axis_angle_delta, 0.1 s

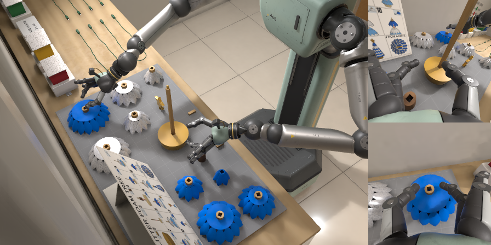R 856 -318 113, 86 -9 -50, -10 -99 0, 41, tips 0 -31 145, 23 95 135, 0 29 146, -23 98 133. L 606 77 128, 76 -61 -22, -60 -79 13, 47, tips 0 35 145, 23 -103 129, 0 -30 146, -23 -100 132. Base. Camera 1007 752 1236, -30 -53 -80, -84 54 -5

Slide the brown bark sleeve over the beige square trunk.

right position: 0.0 0.0 0.0; rotation: 0.96 0.23 -0.16 0.1; gripper: 4.2; thumb: 0.0 0.0 0.0; index: 0.0 0.4 -0.4; middle: 0.0 0.0 0.0; ring: 0.0 0.5 -0.5
left position: -0.5 0.6 -0.5; rotation: 0.12 0.28 0.95 9.4; gripper: 4.7; thumb: 0.0 -0.2 0.0; index: 0.0 0.0 -0.1; middle: 0.0 -0.1 0.0; ring: 0.0 -0.3 -0.2
base: 0.0 0.0 0.0
